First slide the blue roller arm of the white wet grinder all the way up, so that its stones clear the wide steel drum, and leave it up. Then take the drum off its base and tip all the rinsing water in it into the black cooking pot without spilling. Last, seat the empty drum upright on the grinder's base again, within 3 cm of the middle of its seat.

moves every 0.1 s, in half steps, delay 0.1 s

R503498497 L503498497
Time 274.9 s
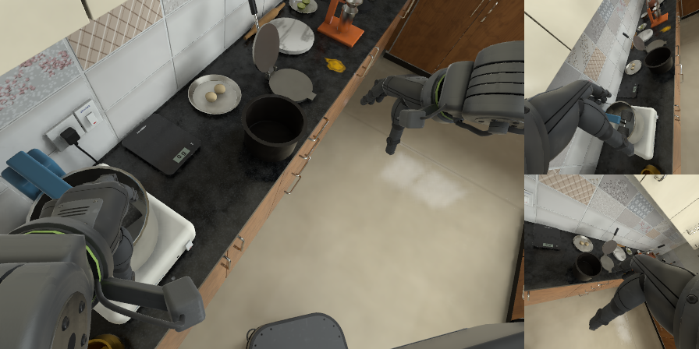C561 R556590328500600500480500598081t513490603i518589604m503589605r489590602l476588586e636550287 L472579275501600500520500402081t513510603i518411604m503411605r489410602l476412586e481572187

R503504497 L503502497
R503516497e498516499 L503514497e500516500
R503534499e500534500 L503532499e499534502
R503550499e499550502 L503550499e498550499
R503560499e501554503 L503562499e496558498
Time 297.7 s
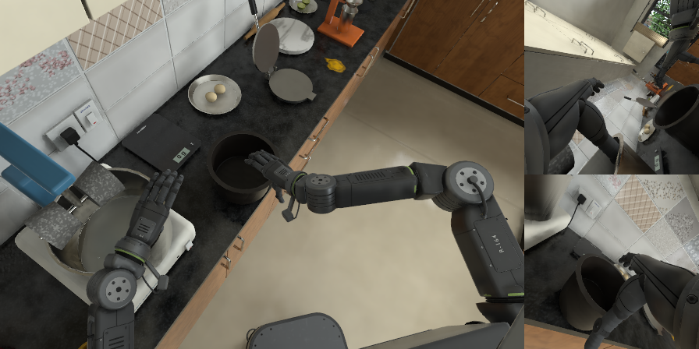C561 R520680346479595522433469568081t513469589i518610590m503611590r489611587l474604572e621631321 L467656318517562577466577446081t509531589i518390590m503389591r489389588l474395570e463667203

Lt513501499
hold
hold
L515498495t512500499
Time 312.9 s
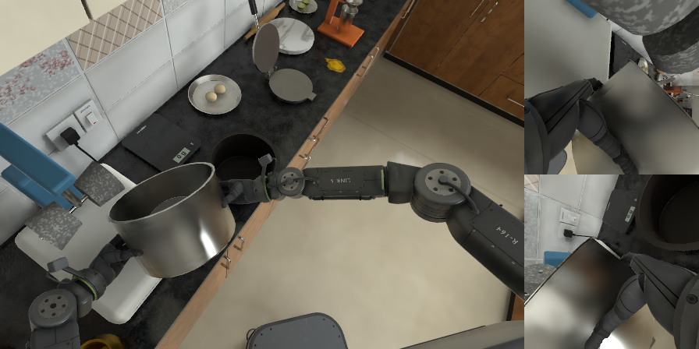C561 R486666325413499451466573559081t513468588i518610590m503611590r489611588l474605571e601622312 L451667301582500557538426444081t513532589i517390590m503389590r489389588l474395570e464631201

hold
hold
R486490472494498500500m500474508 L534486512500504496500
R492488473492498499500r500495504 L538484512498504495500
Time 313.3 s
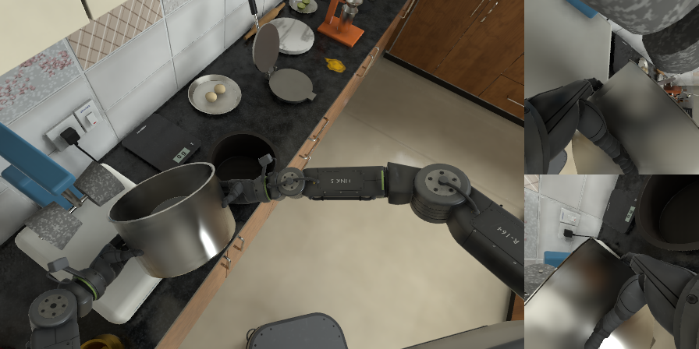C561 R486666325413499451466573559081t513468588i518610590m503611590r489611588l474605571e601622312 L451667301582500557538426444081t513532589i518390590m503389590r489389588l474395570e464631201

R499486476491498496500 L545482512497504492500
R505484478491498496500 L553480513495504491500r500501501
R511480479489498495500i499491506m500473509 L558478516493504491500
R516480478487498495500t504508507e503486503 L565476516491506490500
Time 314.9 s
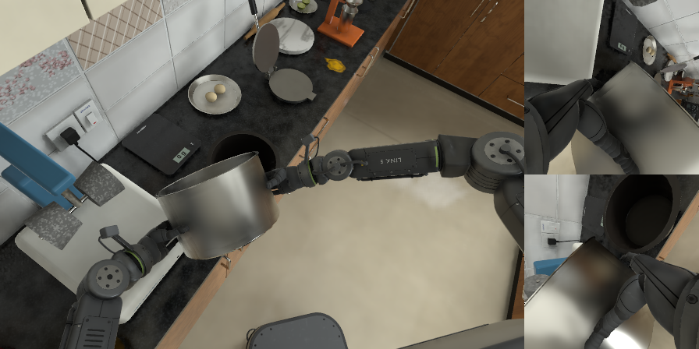C561 R514659331411501455478586546081t513469589i518610590m504611590r490611588l474605571e628606322 L477659310584500554527414457081t514532588i518391590m503389590r490389587l474395570e460619203

R542476487498500499500 L586478527501508492500
R541476489498502499500 L587478525503508493500e482466549
R540476488498502499500r500495502 L587480525503508493500e486478550
R538480488500502500500i500490506 L588484522505508493500i500515508e490494546
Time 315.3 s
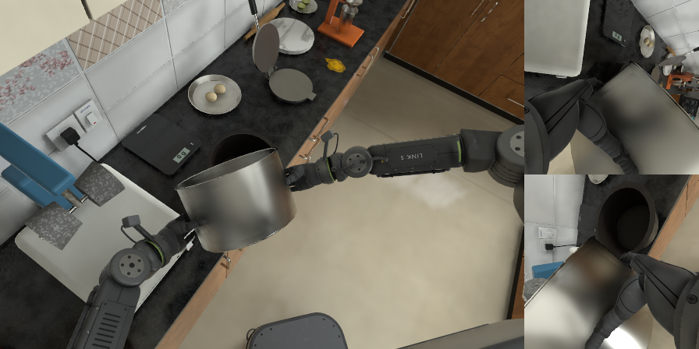C561 R525657334409504458482586547081t512469589i518610590m504612590r490611588l474605571e636601323 L487659314586497551524414456081t513532589i518391590m504389590r490389587l474395570e458615209

R540484488500500500500 L587486519505508493500m501527509e495514537
R538486488500500500500t505508506m500471509 L586490516504508495500
R535490489500500500500r499496503 L584490516502508494500t503492506i500514508
R531492487499500502500i500490506 L583492515503506493500r500500501
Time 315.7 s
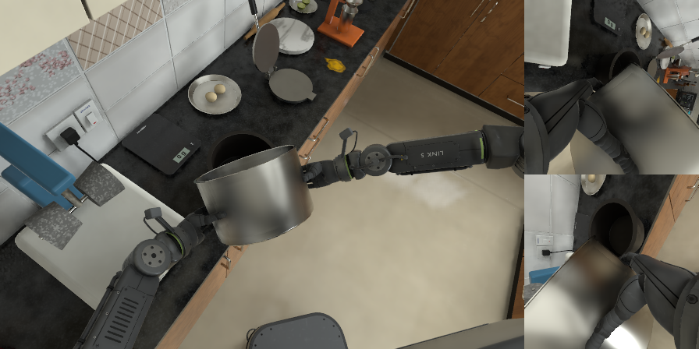C561 R535656336408507461486586549081t512469589i518611589m504612590r490610587l474605571e644597322 L497659317588494548520414453081t513532589i518391590m504389590r490389587l474395570e457618213

R526492489499500502500r499496504 L578494515503506493500i500514508m501527509
R521494487497500501500r500496504 L572494515505506493500
R514492486497500501500 L566494514i500514508
R508492486497500501500r500496503 L560492512504506495500
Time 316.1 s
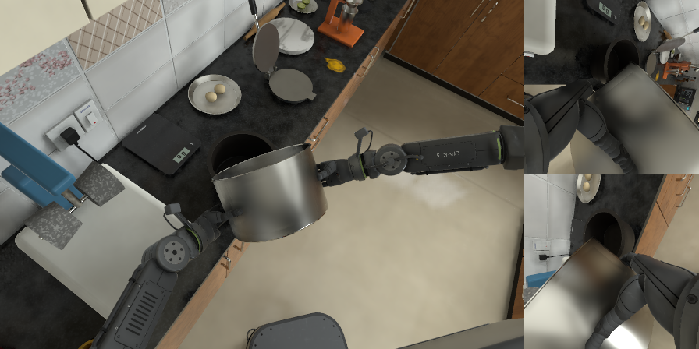C561 R543657338408508463488586550081t512469589i518610589m503612590r489611588l474605571e649596321 L504661319588492546517414453081t513531589i518390590m503389590r490388588l474395570e458623215

R502492486i500490507 L554490510
R496492483t506508506 L549488507r500502501
R489492480
hold
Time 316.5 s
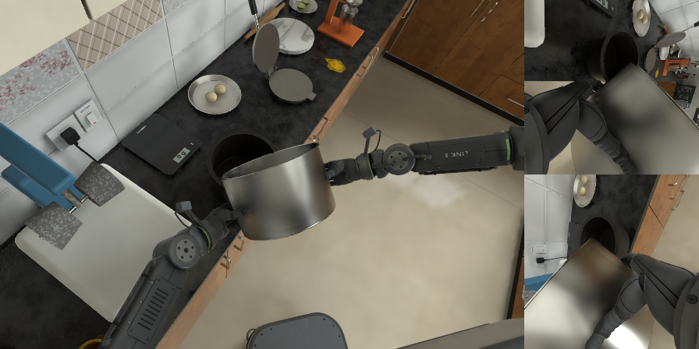C561 R547658339407510464489586550081t512469589i517611589m503612590r489611588l474605571e653596320 L508662321589492545516414452081t513531589i518390590m503389590r490389588l474395570e459626217

Ri501489507 L532484502
Ri501489506 Li500514508
hold
Rt506509506m502471509
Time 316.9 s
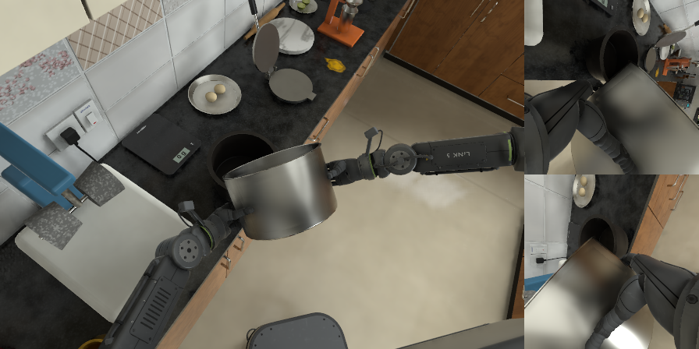C561 R548658339407510464489586550081t512469589i518610590m503612590r489611588l474605571e654596320 L509662321589492545516414452081t513531589i517390590m503389590r489389588l474395570e459626218

R476488479497498503500 L528482505502502494500
R475486483495498502500 L526480506499502493500
R473484487491498501500 L523480507495502491500i501513508
R472482488487496499500 L522480509493502491500
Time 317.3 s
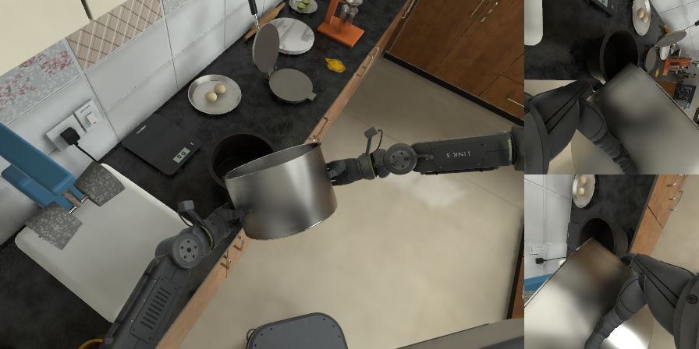C561 R548658339407510464490586550081t513469588i518610589m504612590r490611588l474605571e654596320 L509662321589492545516413453081t513531589i517390590m503389590r489389588l474395570e459627218

R472482488486496496500i500489507 L524480510491502490500m502527509
R472482488484498496500 L524478510489502489500
R473482487484498498500t505509507 L524478510489502489500
R473484487486498498500m501471509r499497503 L524478510491502490500
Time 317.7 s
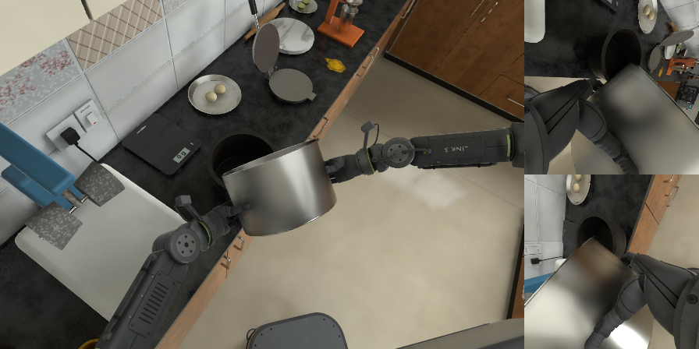C561 R547657340408511463493589545081t513469588i518610589m504611590r490611588l474605571e652595321 L508661322589492545513410458081t513531589i518390590m504389590r490389588l474395570e459626219

R473484487486498498500 L524478510491502490500
R473484487487498499500i499489507m500471509 L527480509493502491500
R475484487487498499500 L526480511493502491500t503492506
R476484486487498499500t504509507r499496502 L526480511493502491500
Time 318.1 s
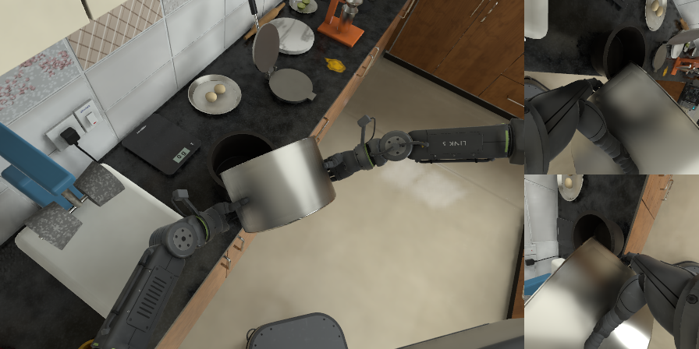C561 R546656342408511463496592538081t513469589i518610589m504612590r490611588l474605571e650594321 L508660324589492546510407464081t513531589i518390590m504389590r490389588l474395570e459627221

R475484487487498499500 L526480511493502491500t502492506
R475484487487498499500 L526480511493502491500i500513508
R473484487487498499500 L526480511493500491500
R473484487487498499500 L526478511493500491500
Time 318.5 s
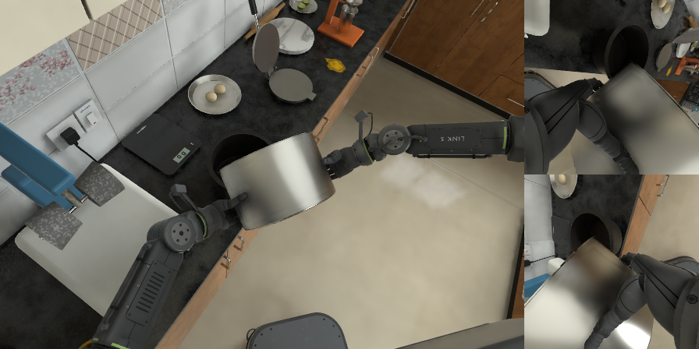C561 R546655343408512462499594533081t513469589i518610589m503612590r489611588l474605571e648594321 L507660325588492546506405470081t513531589i518390590m504389590r490389588l474395570e459627223

R473484487487498499500 L526478511493500491500r499501501
R474484489487498499500 L526478511493502491500m500527510
R474486489487498499500 L526478511493502491500
R472486488486498498500t503509506 L526480511493502491500t501492506i499513508
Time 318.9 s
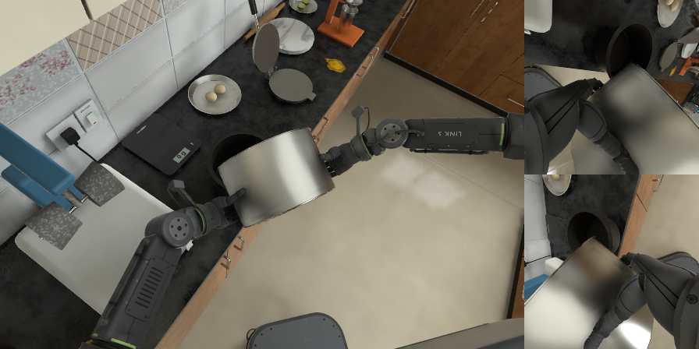C561 R545654344408512462501596528081t514469589i518610589m504612590r489611588l474605571e647593321 L507659326588492547504403475081t513531589i518390590m504389590r490389588l474395570e459627224

R473486487486498498500i500488507 L525480513493500491500i499513507m500527509
R475486487487498499500 L525480513493500491500
R475484487487498499500t502509507 L525480513493500491500r500502501
R474484489487498499500i499488507 L525480513493502491500
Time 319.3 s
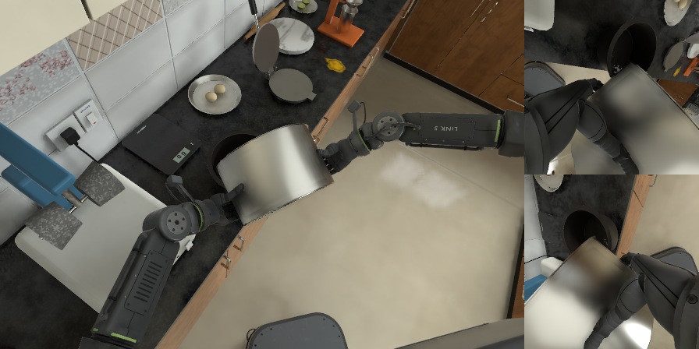C561 R544654346409513461504597523081t514469589i518610590m504611590r489611588l474605571e644594322 L506658327588492547501402481081t513531589i518390590m503389590r489389588l474395570e459628226

R472484488487500501500e464506504 L523480512493500491500
R472486488487500501500e462504504 L522480514493500491500
R472486488487500499500 L522480514493500491500
R474486489487498499500t502509506 L525482513493502491500
